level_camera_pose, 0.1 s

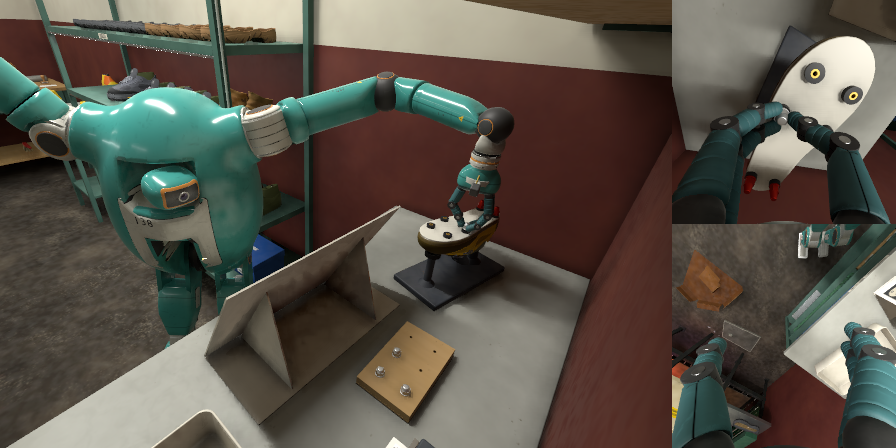R -673 132 438, 0 100 0, 100 0 7, 126, tips 0 -75 146, 12 74 147, -12 74 147. L 332 402 703, -1 100 1, -86 -1 51, 5, tips 0 12 145, 12 -10 146, -12 -10 146. Base. Camera 600, 2 51 86, 100 -4 0
R332533359500600500600500507126t500500500i500500500m500500500 L583600426499600501414499551005t500500500i500500500m500500500 B500500500

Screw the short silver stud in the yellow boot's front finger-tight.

R332533360 L584600426500600501414499551000t500487494i500507497m500509496
